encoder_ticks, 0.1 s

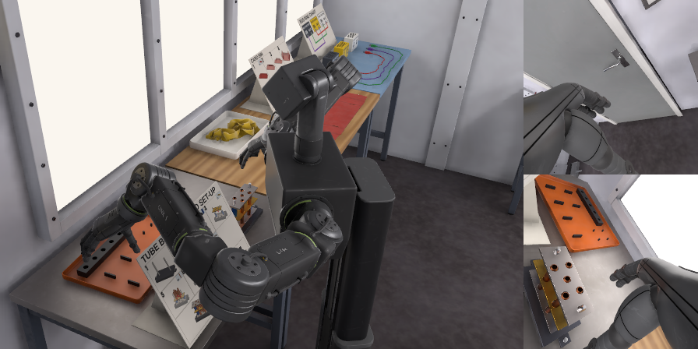R joints 59 143 -115 113 -13 26 83, 95 -557 1056, 0 0 -100, 100 -1 0, 81, tips 12 -10 103, 20 89 104, 6 89 105, -9 34 55, -18 33 49. L joints 118 52 -97 119 79 -81 68, 493 165 1297, 0 0 -100, -100 0 0, 81, tips 13 10 103, 18 -89 104, 3 -90 105, -11 -90 102, -24 -88 86. Torso joints 878. Base. Camera 322 1102 2071, -13 -84 -53, -99 12 4
2716,3677,744,3332,1899,2342,2991,81,12,-10,103,20,89,104,6,89,105,-9,34,55,-18,33,49,3392,2640,949,3402,2943,1128,2824,81,13,10,103,18,-89,104,3,-90,105,-11,-90,102,-24,-88,86,878,0,0,2048

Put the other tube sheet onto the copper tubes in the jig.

2739,3694,737,3279,1868,2445,2943,80,12,-10,103,20,89,105,6,89,105,-8,34,55,-18,33,49,3394,2639,950,3400,2945,1126,2823,81,13,10,103,18,-89,104,3,-90,105,-11,-90,102,-24,-88,86,877,0,0,2048
